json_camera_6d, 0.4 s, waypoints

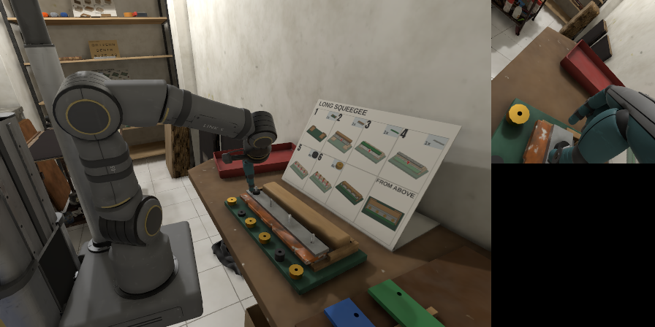R 12 56 727, 4 91 41, -14 -40 90, 24, tips 13 14 105, 12 65 106, 5 36 61. Base. Camera 1280, -5 -91 -40
{"arm": {"position": [0.012, 0.056, 0.727], "rotation": [-0.989, 0.099, -0.114, -0.144, -0.404, 0.903], "gripper": 0.024, "thumb": [0.013, 0.014, 0.105], "index": [0.012, 0.065, 0.106], "middle": [0.005, 0.036, 0.061]}, "base": [0.000, 0.000, 0.000]}

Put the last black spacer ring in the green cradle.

{"arm": {"position": [0.028, 0.064, 0.730], "rotation": [-0.996, 0.076, -0.056, -0.083, -0.415, 0.906], "gripper": 0.023, "thumb": [0.013, 0.014, 0.105], "index": [0.012, 0.064, 0.106], "middle": [0.005, 0.036, 0.062]}, "base": [0.000, 0.000, 0.000]}
